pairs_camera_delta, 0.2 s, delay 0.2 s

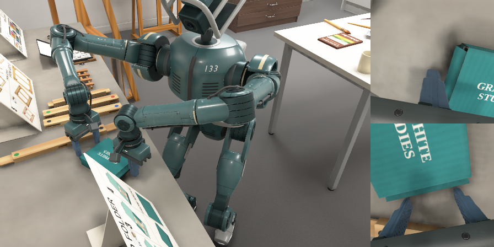R -332 80 1128, 0 80 60, -58 49 -65, 70. L -158 152 1033, 0 80 60, -81 -35 47, 0. Base. Camera 761, 0 -80 -60

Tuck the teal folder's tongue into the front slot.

R: position x=+14 y=-1 z=-11 rotation rx=+0.1 ry=-0.1 rz=+0.2 | L: position x=-14 y=-13 z=+1 rotation rx=+0.0 ry=-0.1 rz=+0.2 | base forward=+0 left=+0 turn_left=+0.0
